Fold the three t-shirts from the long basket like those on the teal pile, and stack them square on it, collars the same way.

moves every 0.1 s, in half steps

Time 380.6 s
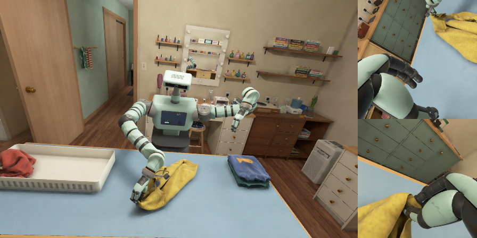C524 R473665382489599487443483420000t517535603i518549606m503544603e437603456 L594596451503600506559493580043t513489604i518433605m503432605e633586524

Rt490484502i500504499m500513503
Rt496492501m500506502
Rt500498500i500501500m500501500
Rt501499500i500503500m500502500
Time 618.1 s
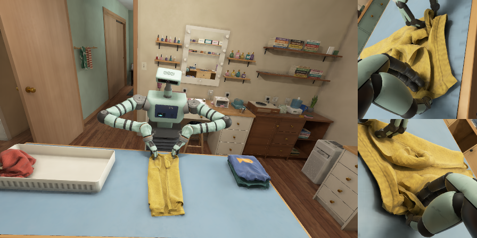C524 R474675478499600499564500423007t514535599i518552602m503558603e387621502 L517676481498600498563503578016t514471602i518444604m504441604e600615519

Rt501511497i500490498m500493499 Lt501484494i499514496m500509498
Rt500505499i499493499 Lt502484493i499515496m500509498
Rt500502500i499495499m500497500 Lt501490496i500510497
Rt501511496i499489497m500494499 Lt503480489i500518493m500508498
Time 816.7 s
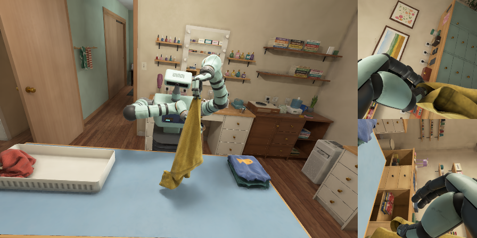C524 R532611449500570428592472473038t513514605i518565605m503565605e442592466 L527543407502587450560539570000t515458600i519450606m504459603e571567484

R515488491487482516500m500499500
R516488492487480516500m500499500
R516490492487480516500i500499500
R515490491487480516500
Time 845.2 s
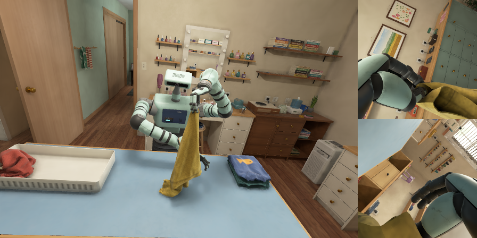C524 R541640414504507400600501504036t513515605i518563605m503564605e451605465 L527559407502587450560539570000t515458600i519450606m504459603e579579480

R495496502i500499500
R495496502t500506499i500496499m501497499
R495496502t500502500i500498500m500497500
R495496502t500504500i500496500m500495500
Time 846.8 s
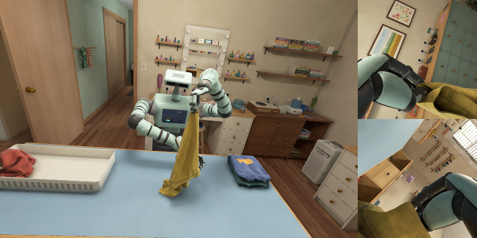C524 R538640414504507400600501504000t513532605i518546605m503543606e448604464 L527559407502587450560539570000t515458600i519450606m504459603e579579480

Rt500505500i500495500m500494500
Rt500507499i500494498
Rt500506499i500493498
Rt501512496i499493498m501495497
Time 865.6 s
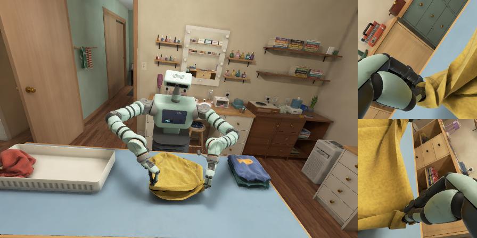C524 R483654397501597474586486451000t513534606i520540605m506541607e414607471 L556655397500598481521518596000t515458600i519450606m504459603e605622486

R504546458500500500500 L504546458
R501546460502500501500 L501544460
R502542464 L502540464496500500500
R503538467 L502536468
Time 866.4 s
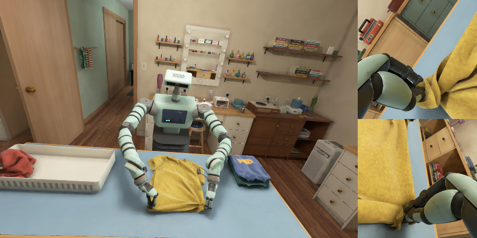C524 R484672382501597476586487451000t513534606i520540605m506541607e434621466 L557671382500597478521522595000t515458600i519450606m504459603e592630482

hold
hold
hold
R500496504
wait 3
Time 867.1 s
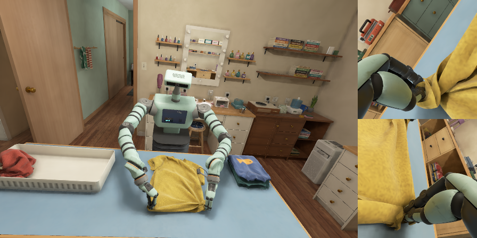C524 R484671382501597475586487451000t513534606i520540605m506541607e434621466 L557671382500597477521522595000t515458600i519450606m504459603e592630482

hold
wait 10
R500488506 L499482504
R500482506 L498468506
R500480506 L499462508
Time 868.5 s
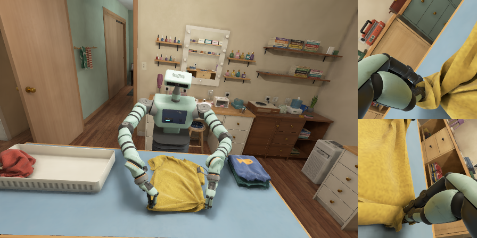C524 R484670382501597475586487451000t513534606i520540605m506541607e434620466 L557668383500597477521522595000t515458600i519450606m504459603e592628482

R500480506 L500462506
R500480506 L500464506
R498480506t502523490 L500468506t503473482i497528485
Rt501517493i497493496m498494495 L500478504t502482489i498522489m500504497
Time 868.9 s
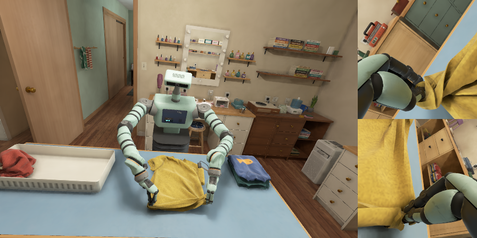C524 R484666382501597475586487451000t513534606i520540605m506541607e432618466 L557661383500597477521522595000t515458600i519450606m504459603e594625481

R499492504t500509497i498497499m498497497 L503488503t499498499i499511496m500497501
R499494504t500497499i498507501m499507499 L506492502t498517503i499496499m499487502
R499494504t501502499i499504501m500501499 Lt498513504i499501499m499491502
R497494503t501498498i499509500m500506498 L504494501t497520504i499495500m499487502
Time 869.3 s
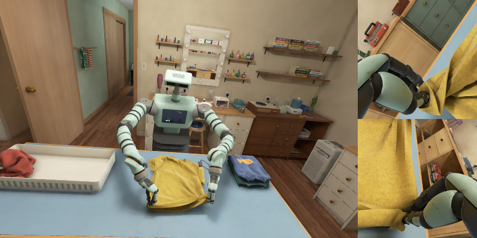C524 R483666382501597475586487451000t511532605i518543606m504545606e432618466 L558660383500597477521522595006t514468603i518449605m503450604e594625481

Rt502502498i500505499m500501499 Lt498510502i500497500m500495501
R499494504t502496499i499512499m500506500 L503494503t499509500i500492500m500492500
R497492503t501497500i500504499m500502500 L506492502500502500500t500501500i500498500m500499500
R489480500t500492501i500506500m500507500 L513482499499510497500t500504500i500494500m500495500
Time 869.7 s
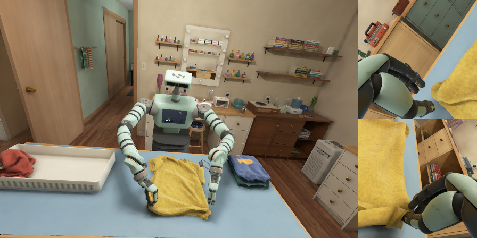C524 R483665382501597475586487451008t513530604i517552605m504549605e432617466 L559659383500597477521522595024t512479605i518443605m503443605e595624482

R482466497502500501500t499495500i501501500m500504500 L521472496500518496500t500502500i500497500m500498500
R479460498t500491500i500507500m500509500 L526468495500520496500t500507500i500492500m500493500
R481460499502500501500t500497500i500502500m500503500 L527468496500520496500t500502500i500498500m500498500
R482460497504500500500t500493500i500506500m500507500 L529468497501520496500t500505500i500495500m500495500
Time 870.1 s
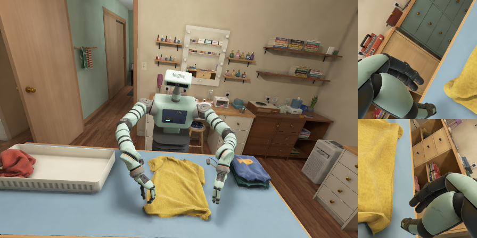C524 R479658380500597477586488451021t513523604i518556605m504556605e432614466 L564653381500597477536521591033t512483605i518437605m503438605e596621481

R482462501t500497500i500503500m500503500 L526468500501520496500t500502500i500499500m500498500
R483462515504500501500t500492500i500508500m500508500 L516472515503520497500t500503500i500498500
R484460528506500500500t500497500i500502500m500502500 L504470532505522498500t500501500
R485462537508500501500t500495500i500504500m500504500 L501470539508522497500
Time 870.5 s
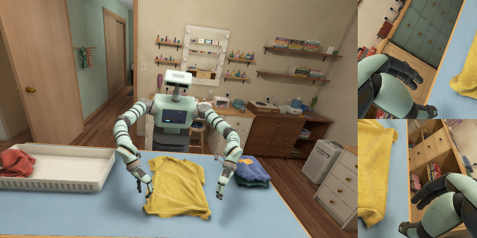C524 R475650382500598481586490451033t513517604i518562605m504562605e428610467 L567647383499598480551518584038t512486605i518435605m503436605e599618482

R486464540508500501500t500498500i500501500m500501500 L499470540510522497500t500499500i500501500
R485464537508500501500 L500472539510522497500
R486464535509500499500e477474508 L500474539508522497500m500501500
R486464535509500499500 L500472539508522497500
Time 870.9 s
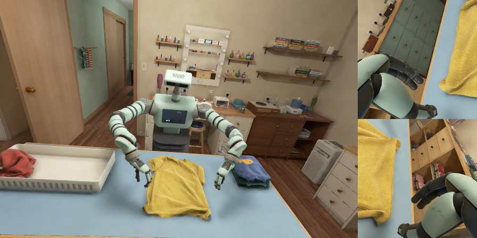C524 R472642390500599486586493450036t513515604i518563605m504563605e420604469 L567642391499599486565512575037t512485605i518436605m503436605e602616484

R486466535508500501500 L500472537510520497500
R491478522 L499480523506512500500
hold
hold
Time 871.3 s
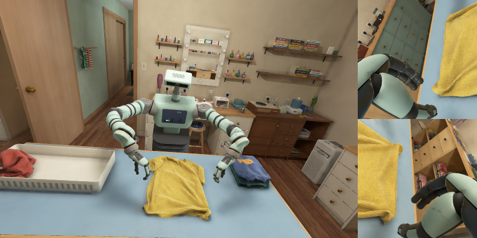C524 R470638395499599490586495450036t513515604i518563605m504563605e416601471 L567638395498599490572508569036t512485605i518436605m503437605e603614485

hold
hold
hold
hold
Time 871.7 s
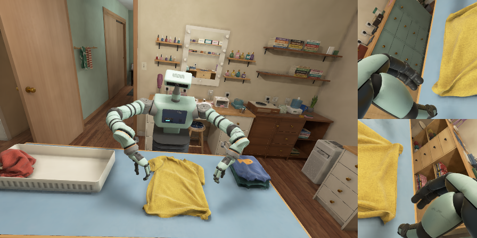C524 R470638395499599490586496450036t513515604i518563605m504563605e416601471 L566638395498599490572508569036t512485605i518436605m503437605e603614484

L500496504
hold
hold
R501478524504508501500 L495480524503494499500
R503460546506516502500 L491462544505488498500m500499500
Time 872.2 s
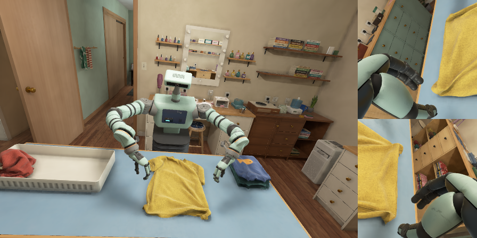C524 R470636396499600491585497448036t513515604i518563605m504563605e415600472 L566637397499600491571507571036t512485605i518436605m503437605e605613485

R502454555506518502500 L490454552507486499500
R500454554507516503500t500499500i500501500m500501500 L490454552509486499500t500501500i500499500
R501456550509516504500 L491456550510488497500
R502458548508516501500 L489456548508488497500
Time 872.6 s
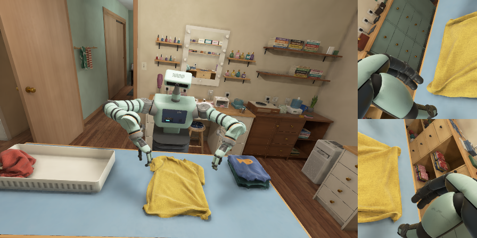C524 R471627408495600496577501437037t513515604i518564605m503564605e408591477 L564628409501600496563502578037t512485605i518436605m503436605e611607490

R502458548508518501500 L489456548507486499500
R499456549507518503500t500499500i500501500m500501500 L488454551509486499500m500499500
R499456551507516503500 L488454551509488499500
R501454550507516503500 L489456549509488499500t500501500i500499500
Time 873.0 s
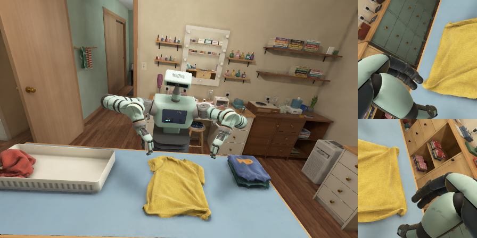C524 R471617419494600502568506427038t512514604i518565605m503565605e405583482 L562618420502600502554497584038t512486605i518435605m503435605e614599493

R502456548509516504500 L489456548509486499500
R500458548509516504500 L489458548507486499500
R501460550507514503500 L491460550507488499500
R500462554506512502500 L490462552507488499500
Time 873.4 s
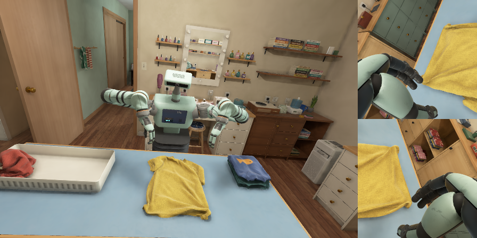C524 R472609430492599509558512420039t512514604i518565605m503565605e404576486 L560610431503600508545492589039t512487605i518435605m503435605e615591496

R500464554506512502500 L490464552507488499500
R501464552506512502500e501468520 L490466552507488499500
R502464553507512505500 L488464551507488499500
R502464553507512505500 L490464552507488499500
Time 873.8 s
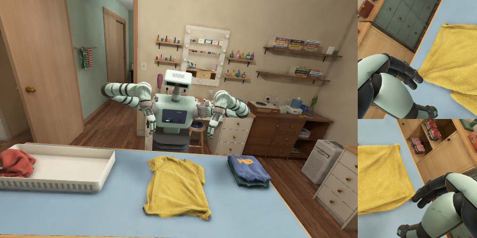C524 R472601442491599513550516415039t512514604i518565605m503565605e402569491 L558603443503599513536487592039t512487605i518435605m503435605e616583500

R501464552506512502500 L490464552505490498500
R498464553506512502500 L488464551505490498500
R498464553506510502500 L488464551507488499500
R501464552507510503500 L487464553507488499500
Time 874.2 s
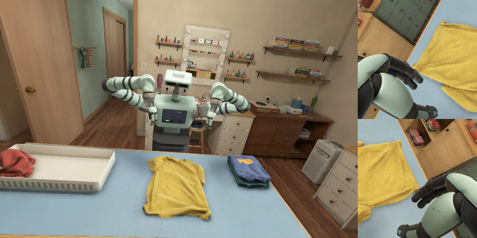C524 R473593454491598518542520411039t512514604i518565605m503565605e402564496 L556595454504598517528483595039t512487605i518435605m503435605e616575505

R499464551507512503500 L489464554507488499500
R498468549505512504500 L491466550507490499500
R499480530 L494478532504494500500
R500492511
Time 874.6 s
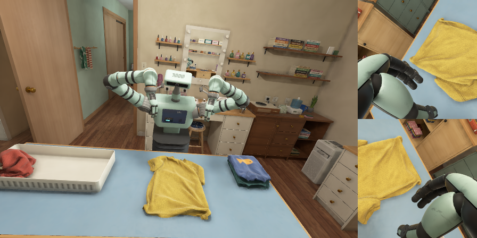C524 R473587464490597522534524409039t512514604i518565605m503565605e402559500 L554589465503598521520479596039t512487605i518435605m503435605e615569508

hold
hold
L499496502
hold
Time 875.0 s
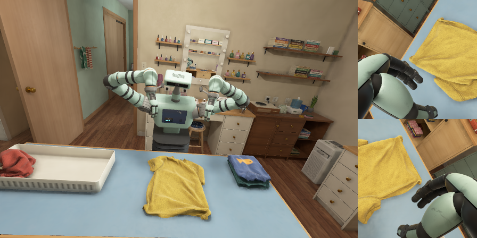C524 R473587463490597522535525409039t512514604i518565605m503565605e402559500 L554589464503598522520478595039t512487605i518435605m503435605e615569508

R501506492498496499500 L500506489496500499500
R503524467495488496500 L502526462494502500500
R504538448493482495500m500499500 L502540442491502501500
R504544441491482496500 L501544438490502503500
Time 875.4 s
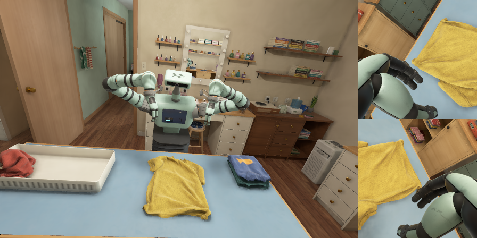C524 R473593456490598519542521412039t512514604i518565605m503565605e402563497 L554594457503598518521482596039t512487605i518435605m503435605e615573505

R505542444491482496500t500502500i500499500 L502542441488502502500t501499500i500501500m500501500
R506540448490480494500t501507500i500496500m500498500 L503540445488502502500
R505540450490480494500t500502500i500499500m500499500 L505540446488502502500
R503540450491482496500t500499500 L503540445488502502500
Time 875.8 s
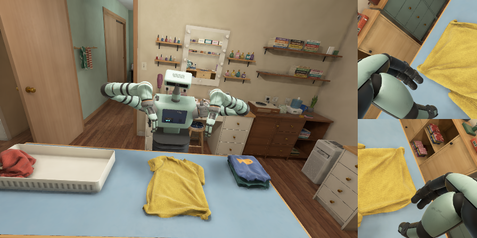C524 R474603443491599511556514418033t513517604i518563605m504563605e401571491 L555604443502599511523489597038t513486605i518435605m503436605e614581499

R505542446491482496500t500498500 L504542443488502502500
R505542444490480494500 L504542443488502502500
R505542446490480494500i500499500 L505542444488502502500t500499500i500501500
R504542448489482496500e510536476 L504542443487502501500
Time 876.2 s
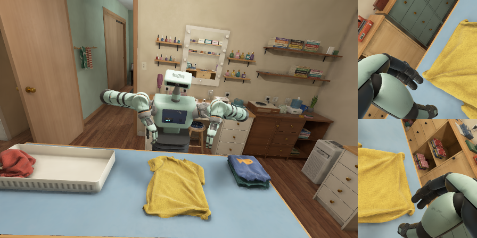C524 R475613430494600503568506427035t513516604i518564605m504563605e402580485 L556614429501600503525497597037t513486605i518436605m503436605e613590495

R504542448489482496500t500502500i500500501 L504542441487502501500t500497500m500501500
R505542446491480496500t500506500i500497500m500498500 L504542441488502502500t500499500
R504540443491480496500t500502500i500499500m500499500 L502538442488504502500
R501542444490482494500t500499500 L502540442488504502500
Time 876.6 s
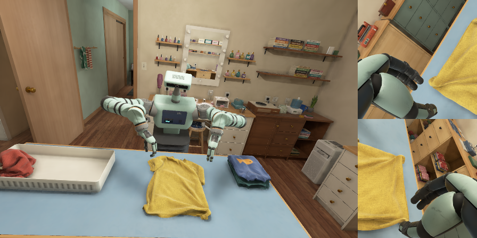C524 R475623416497600496578500437030t513519604i518562605m504562605e406588479 L556624415500600495527505596035t513484605i518436605m503436605e611599490

R501544449489480496500 L501544444488502502500
R502548453489478500500 L501548444487500499500
R503550456490476503500 L501550444487502499500
R502550458490476504500 L500550446489502500500
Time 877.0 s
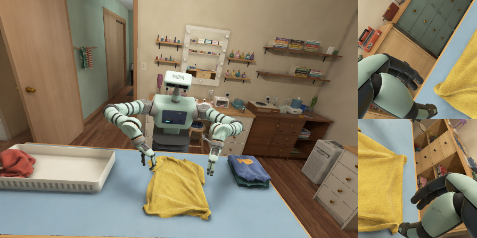C524 R475635404499599489588495452033t513517604i518562605m504562605e411599474 L556635401499599488529512595035t513484605i518436605m503437605e606608486

R501550460490476504500 L500548446490502498500
R501548460490476503500e549540479 L498548445489502500500e460532482
R502548458488476502500t500502500i500499500m500499500 L499550444487502499500
R501548460488476504500t500507499i500496499m500498499 L501552444488500497500
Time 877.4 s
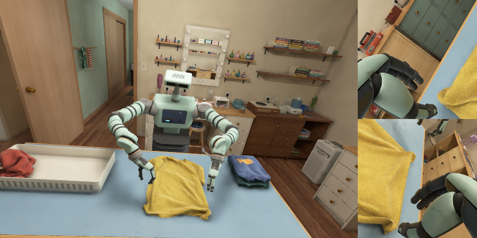C524 R475646393500598481595494470033t513517604i518562605m504562605e420607469 L556646388500598481530518594035t513484605i518436605m503437605e599615482

R501550460490478504500t500500501i500499500m500499500 L502552447490500498500
R502542462490480504500t500498500i500501500 L501544451489502500500
R502536468492482503500m500501501 L500538457489502500500
R501520487495488502500 L500532474
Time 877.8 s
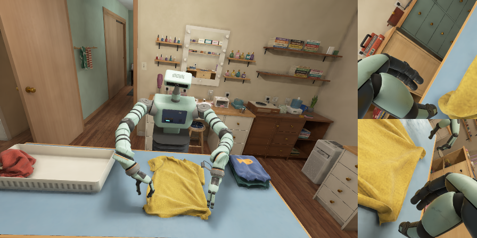C524 R475657383502597476599495486031t513517604i518561605m504561605e439613465 L556657376500597475531524592035t513484605i518436605m503437605e589621478

L499526493
R501494509 L497522501
L499524502
L501528498
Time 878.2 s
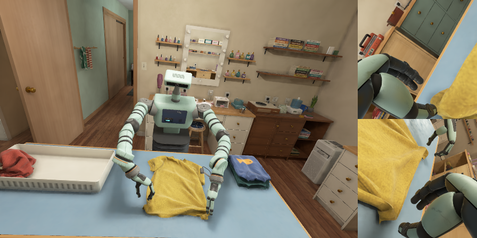C524 R475658383502597474599495488033t513517604i518562605m504562606e443613464 L556664374500597474531525592035t513484605i518436605m503437605e586624478

L501528498
L500526500
L499524502
L499512504
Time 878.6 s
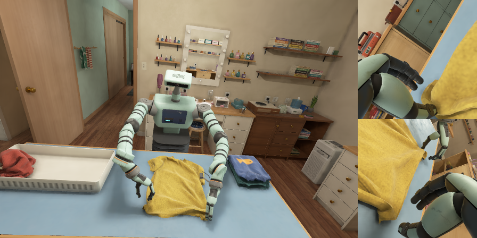C524 R475658382501597474599496488033t513517604i518562605m504562606e443613464 L556671373500597474531525592035t513484605i518436605m503437605e582626477

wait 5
Li500501500m500501500
Lt500495499i500503500m500502500
Lt500498500i500502500
Lt500497500
Lt500490498i500506499m500504499
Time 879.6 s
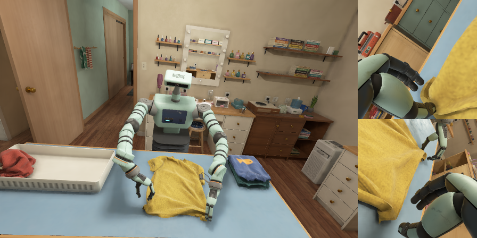C524 R475658382501597474599496488033t513517604i518562605m504562606e443613464 L557672373500597474531525592031t513482604i518439605m503438605e582627477

Lt500498500i500501500m500501500
Lt500494499i500504500m500503500
Lt500501501m500503501
Lt500498500i500504500m500505500
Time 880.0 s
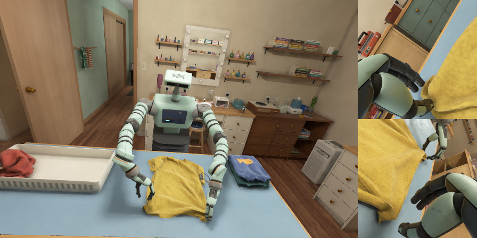C524 R475658382501597474599496488033t513517604i518562605m504562606e443613464 L557672373500597474531525592021t513476604i518443605m503442605e582627477

Lt500498501i500504500m500505500
Lm500505500
Lt500497500i500504500m500505500
Lt499495500i500504500m500505500
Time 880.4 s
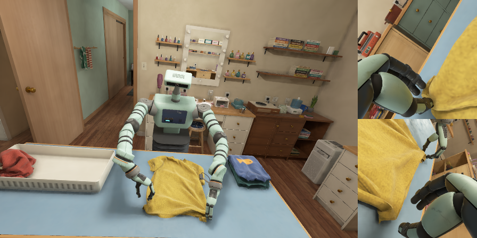C524 R475658382501597474599496488033t513517604i518562605m504562606e443613464 L557672373500597474531525592014t513474605i518447605m503448605e582627477

Li500504500m500505500
Lt500496500i500504500m500505500
Lt500495500i500504500m500505500
Lt500495500i500504500m500506500
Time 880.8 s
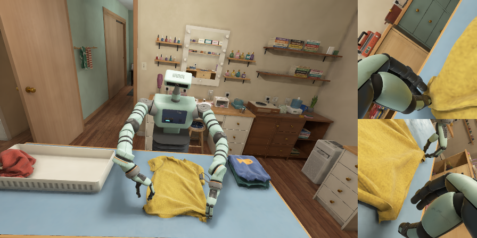C524 R475658382501597474599496488033t513517604i518562605m504562606e443613464 L557672373500597474531525592004t513469605i518452605m503454606e582627477

Lt500495500i500505500m500506500
Lt500495500i500505500m500506500
Lt500494500i500505500m500505500
Lt500493499i500507498
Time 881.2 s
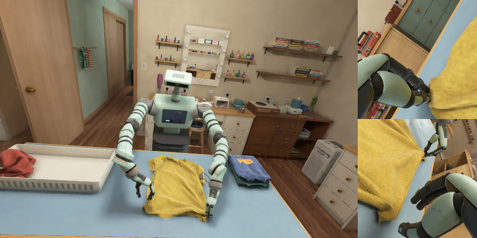C524 R475658382501597474599496488033t513517604i518562605m504562606e443613464 L557672373500597474531525592000t513466606i518455606m503460606e582627477

L504490506i500506498
L511478509t501487496i499509497m501504498
L517468511t502480493i498512495m501506496
L517466511t503477491i498513494m501508495
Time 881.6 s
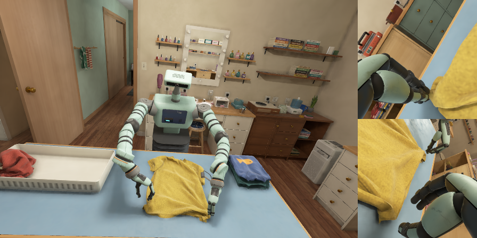C524 R475658382501597474599495488033t513517604i518562605m504562606e443613464 L559668373500596474531525592000t512462605i517459605m503461606e585625478

L517466511i499513494
L517466511
L517466511t500501500i500499501m498497500
L519468512t500501499
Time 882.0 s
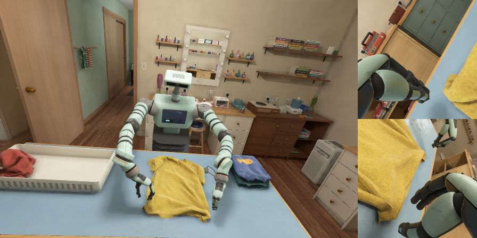C524 R475658382501597474599495488033t513517604i518562605m504562606e443613464 L563661375500596474531525592000t513462605i517458606m505462605e590623479

L513474510
Lm499498500
Lt500498499i500502499
L499496504t501492497i499505498m500501499
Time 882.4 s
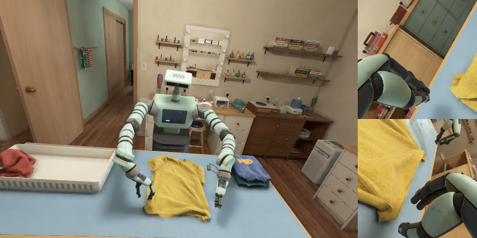C524 R475658382501597474599496488033t513517604i518562605m504562606e443613464 L565658376500596474531525592000t512464605i518459605m503459605e592622480

Lt501489497i499506498
Lt502489497m500502499
Lt502491497i500504498
Lt501497499i500501500m500500499
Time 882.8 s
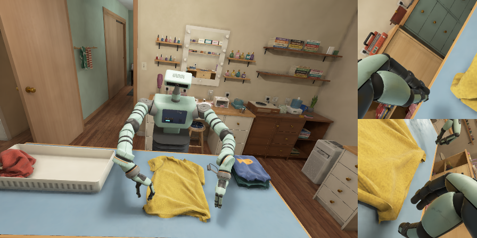C524 R475658382501597474599496488033t513517604i518562605m504562606e443613464 L565658376500596474531525592000t512462604i518459605m503459605e592622480

Lt501496498i500502499
Lt502491497i499506498m500502499
Lt502488495i499509496m500504498
Lt502487495i499510496
Lt502493497i499506497m501502499
Lt502491497i498506498m501503499
hold
Lt502490496i498508497
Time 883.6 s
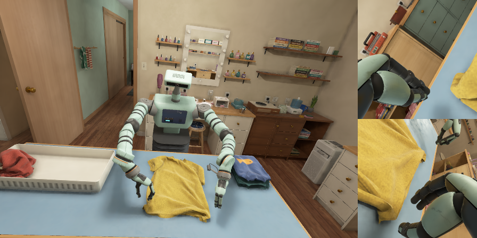C524 R475658382501597474599496488033t513517604i518562605m504562606e443613464 L565658376500596474531525592000t512460604i518458605m503459605e592622480

Lt502496498i499504498m500502499
Lt502499499i500503499m500501499
Li500502499
Lt502493498i499504499m501502499
Lt502490497i499506498m501503499
Lt502489496
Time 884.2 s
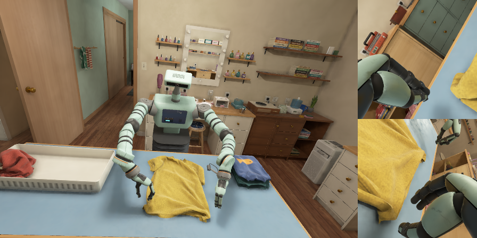C524 R475658382501597474599496488033t513517604i518562605m504562606e443613464 L565658376500596474531525592000t511461604i518459605m504459605e592622480

Lt502494498i500504499m500502499
Lt502498499i500502499m500501499
Lt502499500i499501500
Lt502492497i499506498m500503498
Lt502487495i498509496m500505498
Lt502491496i499507497m500503498
